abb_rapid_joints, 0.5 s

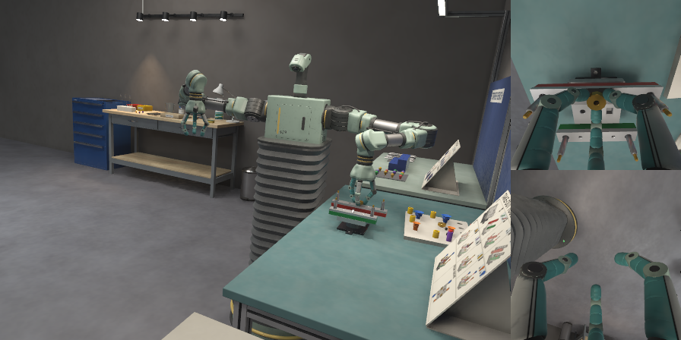R joints 123 88 -96 129 -127 142 -102, 283 -420 270, 0 0 -100, 1 -100 0, 63, tips 0 -39 147, 34 20 147, -34 20 147. L joints 77 76 -86 128 -130 103 133, 351 364 95, 0 0 -100, -39 92 0, 25, tips 0 21 146, 17 -10 146, -19 -10 146. Torso joints 409. Base. Camera 1818 453 513, -92 -33 -23, -36 93 7
T_ROB_R: MoveAbsJ [123.1,88.3,-96.1,129.4,-126.7,141.9,-101.5], vmax, fine, tool0;
T_ROB_R: g_MoveTo 62.7;
T_ROB_R: Set_thumb [0.0,-38.9,146.8];
T_ROB_R: Set_index [34.5,20.2,147.1];
T_ROB_R: Set_middle [-33.9,19.7,146.9];
T_ROB_L: MoveAbsJ [77.1,75.8,-86.0,127.9,-130.1,103.1,133.1], vmax, fine, tool0;
T_ROB_L: g_MoveTo 24.9;
T_ROB_L: Set_thumb [0.0,20.6,146.2];
T_ROB_L: Set_index [17.0,-9.8,145.6];
T_ROB_L: Set_middle [-18.8,-9.8,146.2];
Set_torso [409.3];
Set_base [0.0,0.0,0.0];

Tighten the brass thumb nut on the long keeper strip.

T_ROB_R: MoveAbsJ [123.2,88.3,-96.1,129.4,-126.7,142.0,-101.7], vmax, fine, tool0;
T_ROB_R: g_MoveTo 62.3;
T_ROB_R: Set_thumb [0.0,-39.6,146.6];
T_ROB_R: Set_index [34.2,20.1,147.1];
T_ROB_R: Set_middle [-33.6,19.4,146.8];
T_ROB_L: MoveAbsJ [82.8,75.8,-92.6,128.2,-128.8,100.8,60.7], vmax, fine, tool0;
T_ROB_L: g_MoveTo 8.6;
T_ROB_L: Set_thumb [0.0,3.9,139.1];
T_ROB_L: Set_index [0.2,0.5,135.6];
T_ROB_L: Set_middle [-0.1,-1.2,135.9];
